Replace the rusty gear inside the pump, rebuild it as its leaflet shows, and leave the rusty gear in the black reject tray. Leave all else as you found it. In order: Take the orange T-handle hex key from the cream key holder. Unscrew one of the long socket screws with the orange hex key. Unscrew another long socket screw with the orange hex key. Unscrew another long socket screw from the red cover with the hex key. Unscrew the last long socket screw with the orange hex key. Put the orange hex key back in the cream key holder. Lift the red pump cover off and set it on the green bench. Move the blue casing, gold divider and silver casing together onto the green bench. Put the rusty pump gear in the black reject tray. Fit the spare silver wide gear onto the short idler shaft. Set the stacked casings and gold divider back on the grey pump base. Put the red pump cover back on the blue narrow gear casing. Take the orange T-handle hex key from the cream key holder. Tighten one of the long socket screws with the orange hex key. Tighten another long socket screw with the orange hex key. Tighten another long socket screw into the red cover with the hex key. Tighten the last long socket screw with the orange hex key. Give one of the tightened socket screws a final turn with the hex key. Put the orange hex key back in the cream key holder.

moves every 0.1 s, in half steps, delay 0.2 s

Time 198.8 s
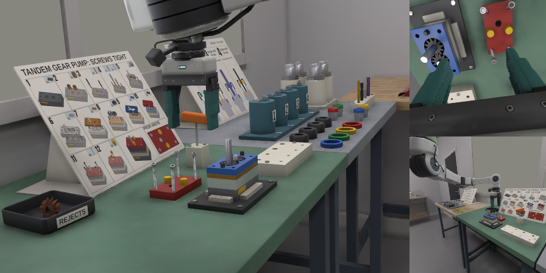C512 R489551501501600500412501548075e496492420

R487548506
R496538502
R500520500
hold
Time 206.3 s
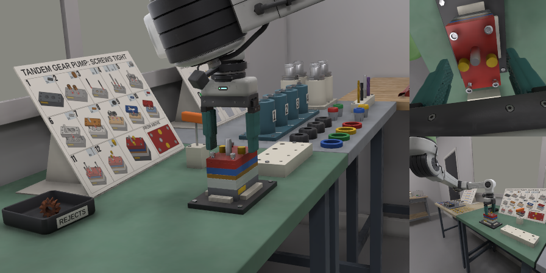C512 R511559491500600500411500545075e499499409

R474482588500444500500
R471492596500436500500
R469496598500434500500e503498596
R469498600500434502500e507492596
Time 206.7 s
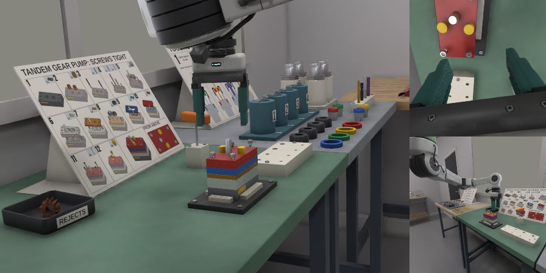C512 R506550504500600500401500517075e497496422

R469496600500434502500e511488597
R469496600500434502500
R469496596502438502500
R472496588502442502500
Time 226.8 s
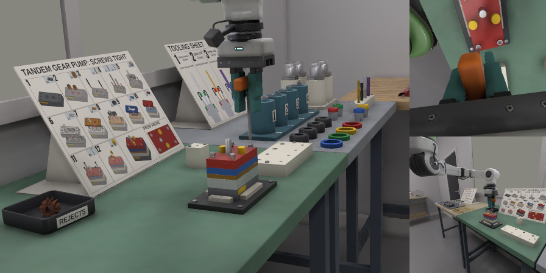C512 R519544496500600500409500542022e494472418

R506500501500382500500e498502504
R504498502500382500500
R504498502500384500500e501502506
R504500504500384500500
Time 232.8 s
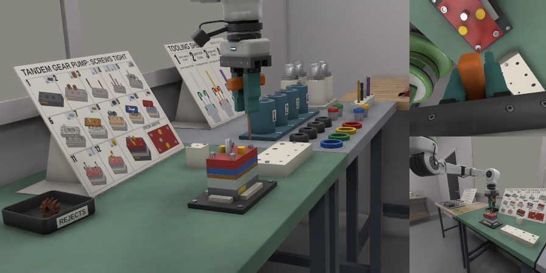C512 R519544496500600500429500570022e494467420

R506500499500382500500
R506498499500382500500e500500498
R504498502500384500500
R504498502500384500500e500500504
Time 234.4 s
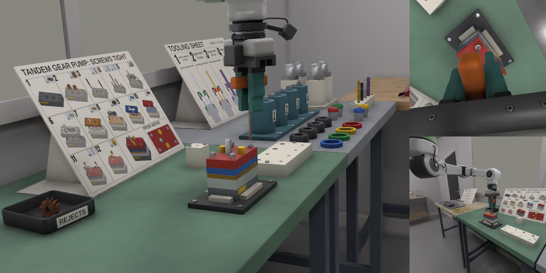C512 R521544498500600500558500419022e494468422

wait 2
R500510500
R500518500
R500516500
R500510500502504500500
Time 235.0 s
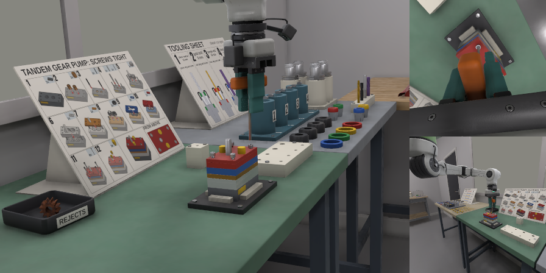C512 R521545498500600500558500419022e494469422

R502506498500528500500
R502502498500558500500e500496498
R502502496500590500500
R502502496500610500500e500496496
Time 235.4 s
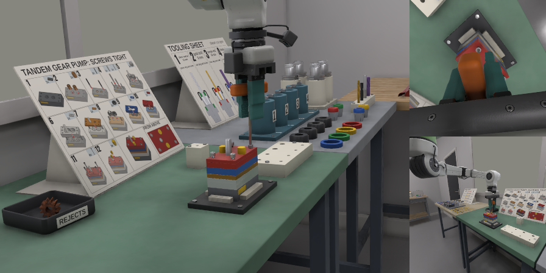C512 R521547498500600500551500414022e494470422

R500502496498618500500
R500502496498620500500
R498502496500620500500e502496496
R498502496500620500500
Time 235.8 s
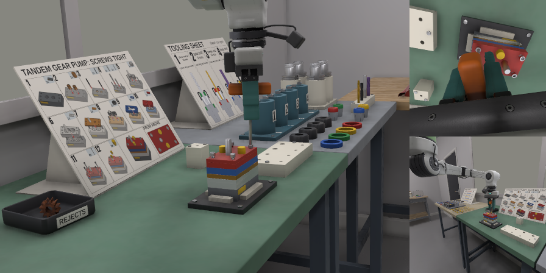C512 R521547497500600500468500405022e494470421

R498502496500620500500e500496498
R496502498500620500500
R496502498500620500500e500494496
R496502500500620500500
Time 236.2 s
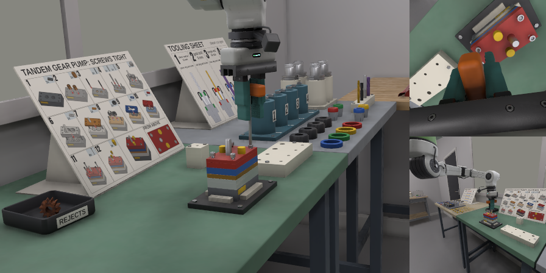C512 R520547496500600500411500455022e494469420

R496502500500618500500e500496498
R496502502500618500500
R496502502500620500500
R498502504500620500500e501500506
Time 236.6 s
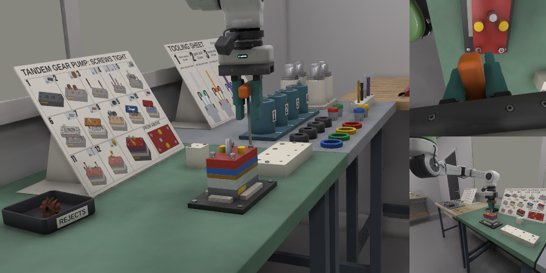C512 R519547496500600500408500540022e494468420

R498502504500620500500
R498502504500620500500e501498506
R500502504500620500500
R502502504500620500500e498496502
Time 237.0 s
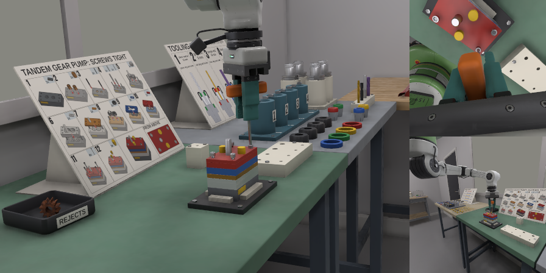C512 R519547497500600499474501596022e494468421

R502502504500620500500
R502502504500618500500e501498506
R504502504500618500500
R504502502500616500500e500500504
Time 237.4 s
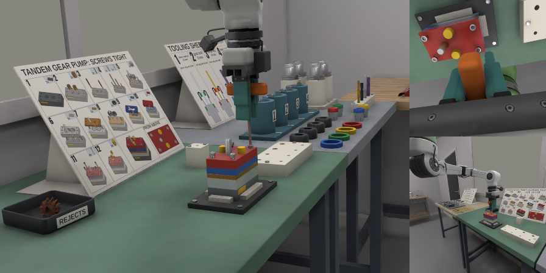C512 R519547498500600500558500581022e494468422

R504502502500600500500
R504502500500576500500
R502496500500534500500
R500490500500494498500e500490496
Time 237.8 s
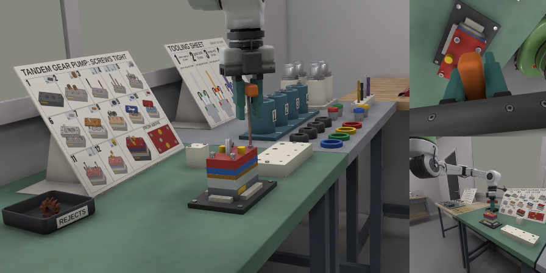C512 R520547498499600500599501513022e494468423

R498486500500460498500e500486496
R498486500500436500500e502488500
R498490498500412500500e502494498
R498490498500394500500e502492498
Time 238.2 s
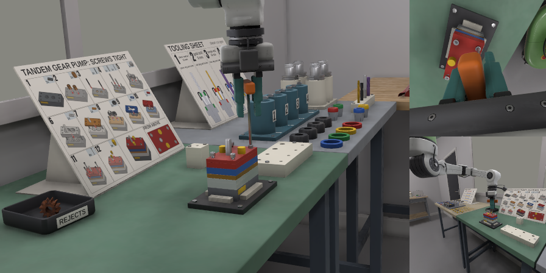C512 R520546498500600500600500510022e494467422

R496492496500386500500e502492498
R498498496500384500500e499500494
R498498496500382500500
R500500496500382502500e500496496
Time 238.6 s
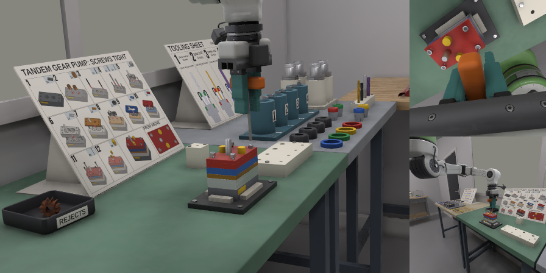C512 R519544498500600500567500574022e494465422

R502500496500384502500e502488502
R502498496500384500500
R502498496500382498500e502496500
R502498496500382500500
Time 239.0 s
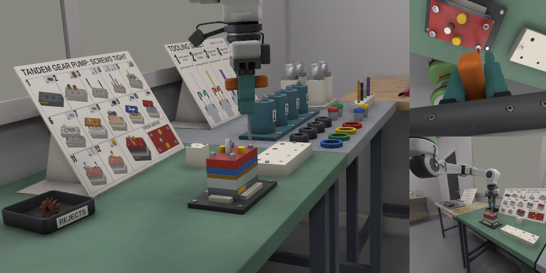C512 R519544497499600500476500597022e495464421

R504500498500384500500e500494500
R506500497500382500500
R506500497500382500500e500494502
R506500499500384500500
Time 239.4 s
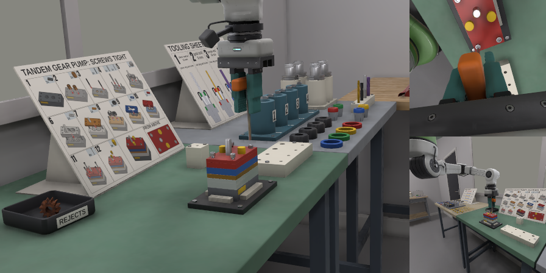C512 R519544496500600500416500554022e495464420

R504498502500384500500e500494504
R504498504500382500500
R504498504500382500500e501492506
R504500504500382500500
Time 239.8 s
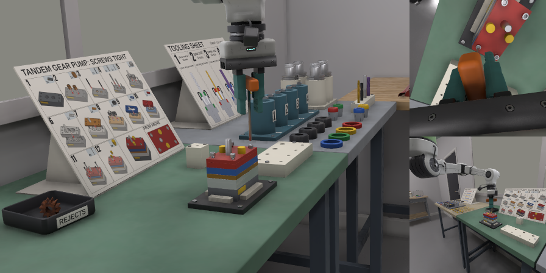C512 R520544496500600500408500460022e495463421

R502500504500382500500e501492506
R502500504502382500500
R500498504502384500500e500496502
R500498504500386500500
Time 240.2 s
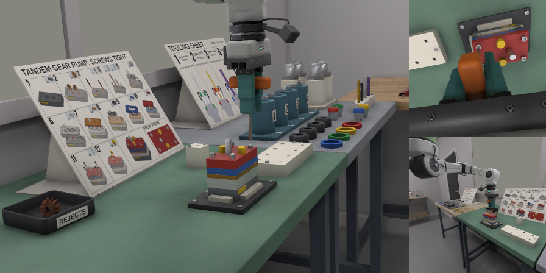C512 R521544497500600500462500407022e495462422

R498500502500402500500e500494504
R500500502500424500500
R500498502500458500500
R500498502500484500500
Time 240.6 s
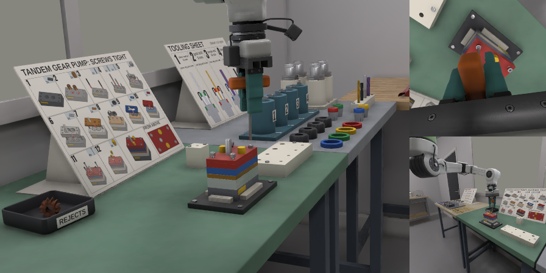C512 R521544497500600500541500409022e495461423

hold
hold
R500508500
R500518500
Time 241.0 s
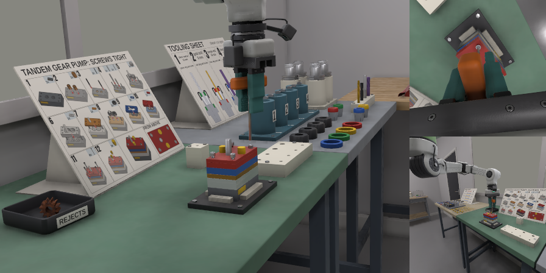C512 R521544498500600500558500419022e495461423

R500518500
R500510500500506500500
R502504498500528500500e500498500
R502502498500556500500
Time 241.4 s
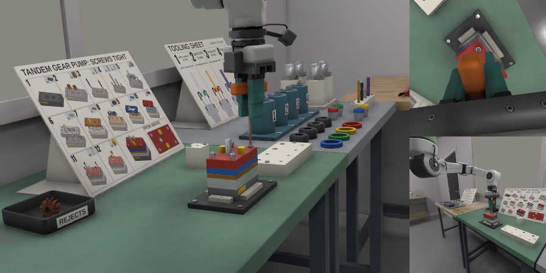C512 R521547498500600500558500419022e495463424

R502502496500586500500e502500500
R502502496500604500500
R500502496500612500500e499504494
R500502496500614500500
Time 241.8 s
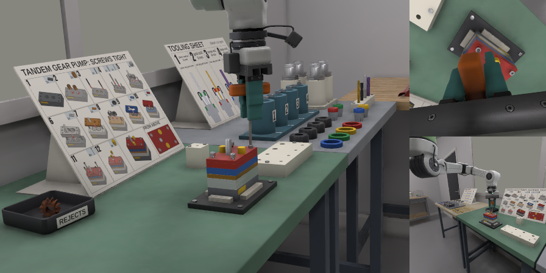C512 R521547497500600500523500403022e495462424

R498502496500616500500e500502496
R498502496500614500500
R498502496500614500500e499500494
R496502498500614500500
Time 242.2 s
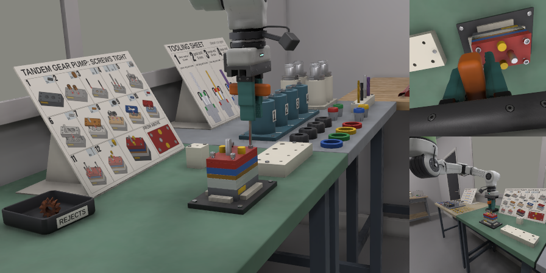C512 R521547496500600500443500418022e495463422

R496502498500614500500e500502496
R496502500500614500500
R496502500500614502500e500500498
R496502502500614500500
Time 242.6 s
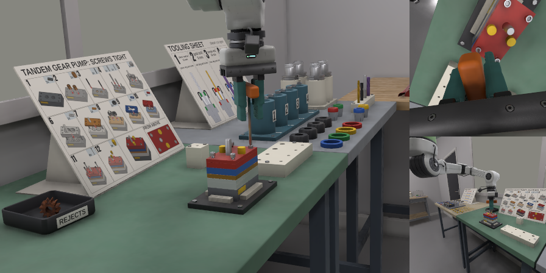C512 R520548496500600500401500489022e494464422

R496502502500614500500e500502502
R496502502500614500500
R498502504500614500500e498502500
R498502504500614500500
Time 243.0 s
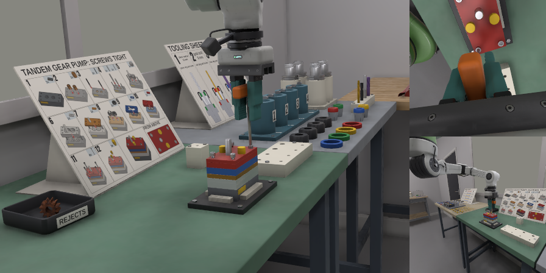C512 R519548496500600500433500574022e494464422

R500502504500614500500e501498506
R500502504500614500500
R502502504500616500500e500502504
R502502504500616500500
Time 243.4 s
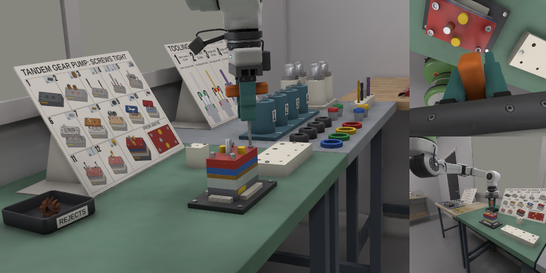C512 R519548497500600499501501600022e494464422

R502502504500616500500e498504498
R502502502500612498500
R504502502500598498500e500500502
R502502502500576500500
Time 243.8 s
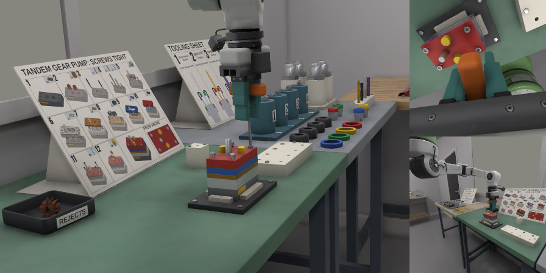C512 R519548498499600500575501566022e494465423

R502502500500546500500
hold
hold
hold
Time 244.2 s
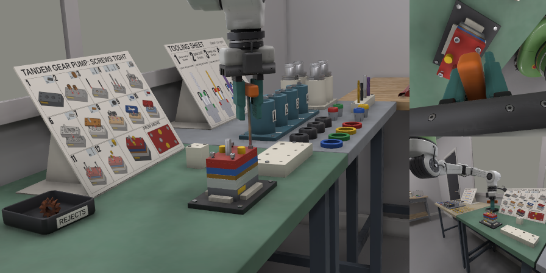C512 R520548498499600501598501518022e494465423

R500502500498486498500
R498500500498470498500
R498494500500474500500
R500490500500484500500
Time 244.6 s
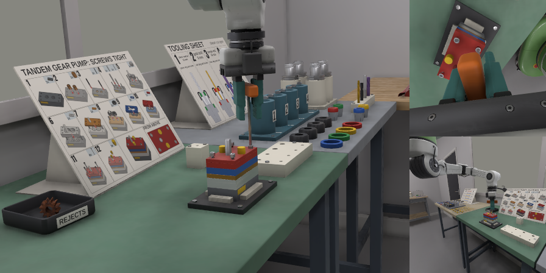C512 R520548498500600500597500524022e494466423

R500488500500468500500e500486498
R498488500500442500500e502482500
R496484496500414500500e501486492
R495480493500394500500e503484490
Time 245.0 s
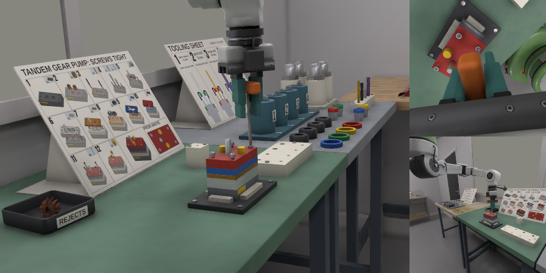C512 R519546498500600500592500540022e494464423

R495478489500386500500e502482484
R494482485500384500500e504482481
R492486481500384500500e506480481
R492492479500384500500e506482481
